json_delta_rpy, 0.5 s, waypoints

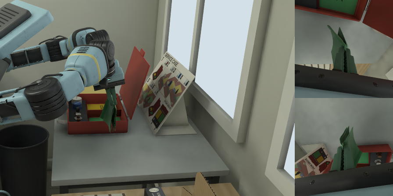R 599 -68 1039, 24 16 -96, -97 0 -24, 3. L 599 20 1040, 24 -15 -96, 97 1 24, 3. Base. Camera 438 -1300 1533, 21 91 -36, 98 -20 7

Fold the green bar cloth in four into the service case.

{"right": {"position": {"x": 0.2, "y": -0.8, "z": -0.2}, "rotation": {"roll": -0.2, "pitch": 0.0, "yaw": -0.1}, "grip": 0.01}, "left": {"position": {"x": 0.0, "y": 1.0, "z": 0.0}, "rotation": {"roll": 0.1, "pitch": 0.1, "yaw": 0.8}, "grip": 0.01}, "base": {"forward": 0.0, "left": 80.4, "turn_left": -0.1}}
